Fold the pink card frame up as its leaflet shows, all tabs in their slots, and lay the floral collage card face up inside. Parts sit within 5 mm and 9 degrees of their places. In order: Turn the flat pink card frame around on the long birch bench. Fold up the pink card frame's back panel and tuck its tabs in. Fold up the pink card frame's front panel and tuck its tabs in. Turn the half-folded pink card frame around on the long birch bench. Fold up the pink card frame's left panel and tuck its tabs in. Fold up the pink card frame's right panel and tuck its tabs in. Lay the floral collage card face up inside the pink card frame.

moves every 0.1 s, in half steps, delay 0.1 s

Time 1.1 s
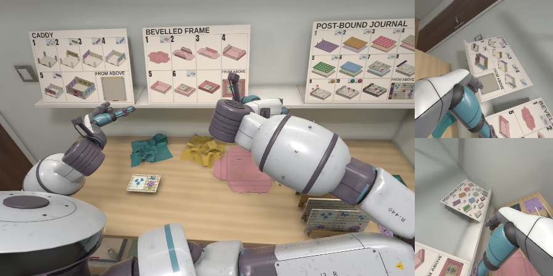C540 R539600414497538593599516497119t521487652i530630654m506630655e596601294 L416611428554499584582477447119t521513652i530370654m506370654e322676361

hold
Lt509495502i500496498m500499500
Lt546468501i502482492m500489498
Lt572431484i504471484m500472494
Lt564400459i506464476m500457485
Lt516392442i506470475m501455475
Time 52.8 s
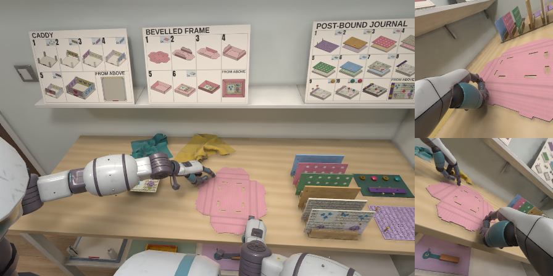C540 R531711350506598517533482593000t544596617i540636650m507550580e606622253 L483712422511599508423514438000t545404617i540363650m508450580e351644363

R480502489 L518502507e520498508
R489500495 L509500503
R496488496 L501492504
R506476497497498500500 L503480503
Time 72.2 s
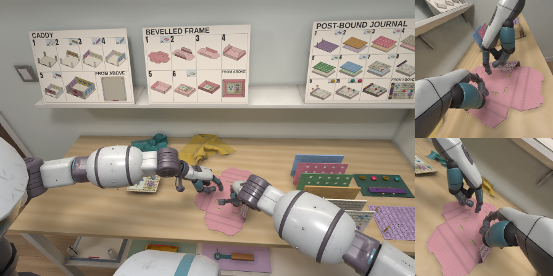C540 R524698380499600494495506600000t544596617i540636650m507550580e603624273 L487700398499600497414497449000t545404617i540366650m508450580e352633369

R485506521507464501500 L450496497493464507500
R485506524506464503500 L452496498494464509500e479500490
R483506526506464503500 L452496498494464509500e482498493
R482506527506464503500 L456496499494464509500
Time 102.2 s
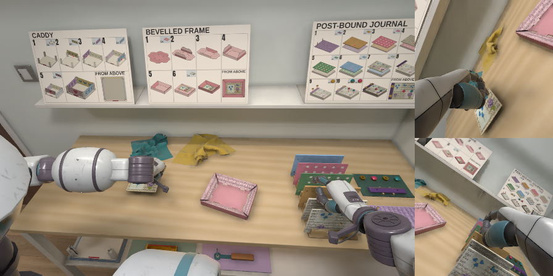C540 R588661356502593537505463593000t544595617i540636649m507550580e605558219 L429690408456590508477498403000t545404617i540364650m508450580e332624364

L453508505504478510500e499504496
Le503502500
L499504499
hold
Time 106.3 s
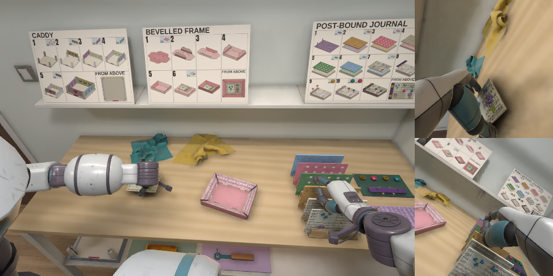C540 R588661356502593537505463593000t544595617i540636649m507550580e606558219 L421706419450587505490500401060t522497654i522385655m509446586e336629364

hold
L504496499m500500496
L528474488500504500500
L558454478500508500500m500499497
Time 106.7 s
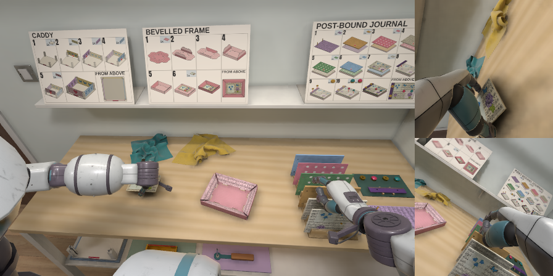C540 R588661356502593537505463593000t544595617i540636649m507550580e606558219 L422705419450587505490500401060t522496653i522385655m509446582e337629364

L589456475501510501500e560498530
L606474474500508500500e581506534
L614486477499508501500m500499498e594512532
L614488480499508501500e597512527
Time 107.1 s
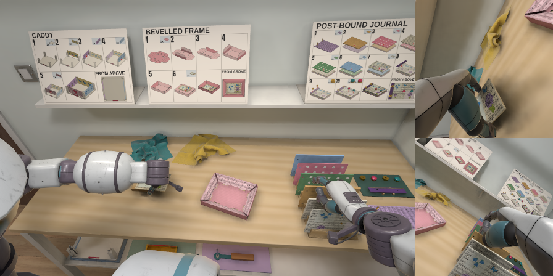C540 R588661356502593537505463593000t544595617i540636649m507550580e606558219 L437698414451587508484500401061t522496653i522385655m509445580e346629369

L614490480500510500500e598510522
R499500499 L613490478500510500500e598510520
L613488478500510500500e598508517
L614486477501510499500e599506513
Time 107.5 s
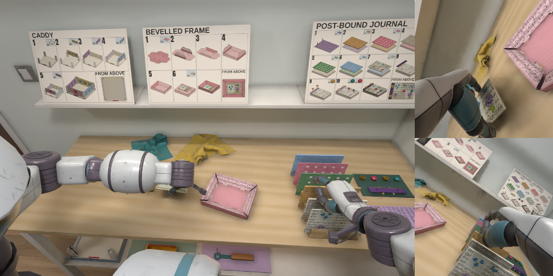C540 R588661356502593537505463593000t544595617i540636649m507550580e606558219 L464696410451586511477499403061t522496653i522385655m509444578e372632375

L613484478501510499500e598502508
L611486477500510500500e599500504
L611482477500510500500e600496500
L613480476501510499500e600494497
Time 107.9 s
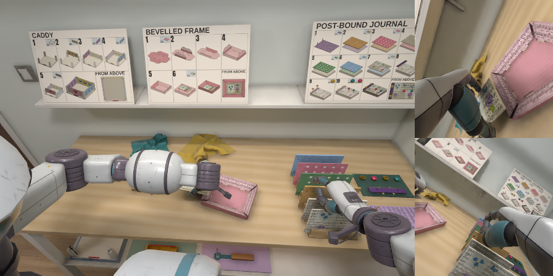C540 R588661356502593537505463593000t544595617i540636649m507550580e605558219 L484693406452586514471499404061t522496653i522385655m509444578e387632376

L613480476501510499500e597492494
L609486477501510499500e596494490
L594508480501510499500e580502483
L575532483499510499500e562512479
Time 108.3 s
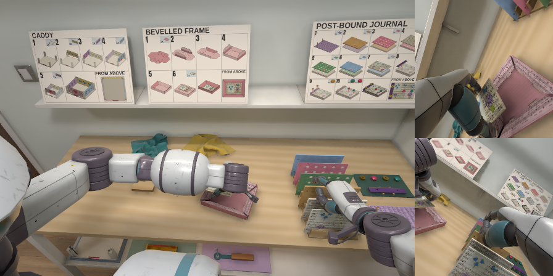C540 R588661356502593537505463593000t544595617i540636649m507550580e606558219 L507689401453586518465500406061t522496653i522385655m509444578e408631375

L541532492
hold
hold
L497500500501502499500
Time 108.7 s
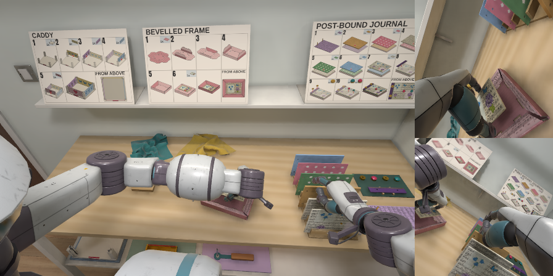C540 R588661356502593537505463593000t544595617i540636649m507550580e606558219 L518694399453586519461499408061t522496653i522385655m509444578e417632372

L499502499500502497500
L496506501496500487500
L493512504490500476500
L487514507487500471500
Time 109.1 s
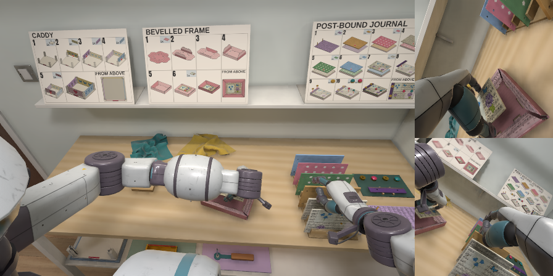C540 R588661356502593537505463593000t544595617i540636649m507550580e606558219 L518695399459589518460500408061t522496653i522385655m509444578e412635372

L487514507487500468500
L489514506487500468500e433526497
L490516504487500471500e438524495
L494520503493500482500t501491501
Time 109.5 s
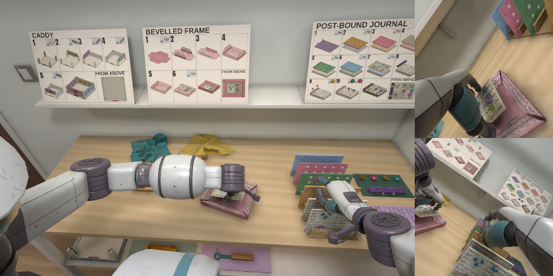C540 R588661356502593537505463593000t544595617i540636649m507550580e606558219 L516698400477597510460500408061t522496653i522385655m509444578e402639371

L497526500
L500520500
L499516501
hold
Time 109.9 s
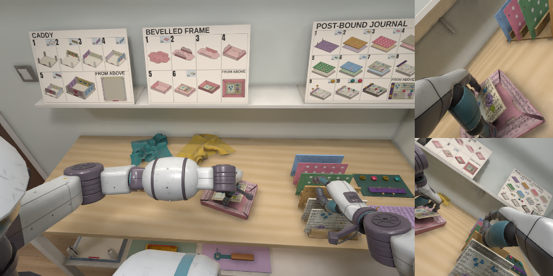C540 R588661356502593537505463593000t544595617i540636649m507550580e606558219 L516702400485599507460500408061t522497654i522385655m509444578e397643370

L500502500
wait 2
Lt501493501i500507501
L500498500t500498500i500502500
L500496500t500501500i500499500
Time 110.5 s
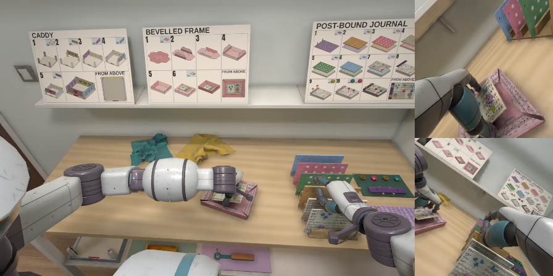C540 R588661356502593537505463593000t544595617i540636649m507550580e606558219 L516703400485599507460500408062t522497654i521385655m509444578e397643370

L500492500
L500490500t500501500i500499500
L500486500t500501500
L500480500t500503500i500498500
